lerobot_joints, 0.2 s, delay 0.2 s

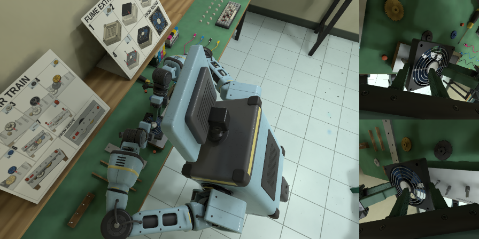R joints 116 50 -66 120 106 -76 70, 444 -108 942, 0 55 -83, 1 -83 -55, 42. L joints 139 31 -93 114 109 -57 82, 442 -11 943, 1 -53 -85, 1 -85 53, 42. Torso joints 302. Base. Camera 167 370 1892, 15 -46 -88, -95 -31 0
{"right_j1.pos": 116.5, "right_j2.pos": 49.8, "right_j3.pos": -66.2, "right_j4.pos": 120.1, "right_j5.pos": 106.3, "right_j6.pos": -76.2, "right_j7.pos": 69.9, "right_grip.pos": 38, "left_j1.pos": 139.5, "left_j2.pos": 31.3, "left_j3.pos": -93.1, "left_j4.pos": 114.0, "left_j5.pos": 108.7, "left_j6.pos": -57.5, "left_j7.pos": 81.9, "left_grip.pos": 38, "t1.pos": 301.6, "forward.pos": 0.0, "left.pos": 0.0, "turn_left.pos": 0.0}

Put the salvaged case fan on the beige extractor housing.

{"right_j1.pos": 116.0, "right_j2.pos": 49.6, "right_j3.pos": -66.1, "right_j4.pos": 120.3, "right_j5.pos": 106.2, "right_j6.pos": -74.9, "right_j7.pos": 69.9, "right_grip.pos": 36, "left_j1.pos": 139.0, "left_j2.pos": 31.1, "left_j3.pos": -92.8, "left_j4.pos": 114.0, "left_j5.pos": 108.5, "left_j6.pos": -56.2, "left_j7.pos": 81.8, "left_grip.pos": 36, "t1.pos": 301.6, "forward.pos": -1.5, "left.pos": -8.3, "turn_left.pos": -0.3}
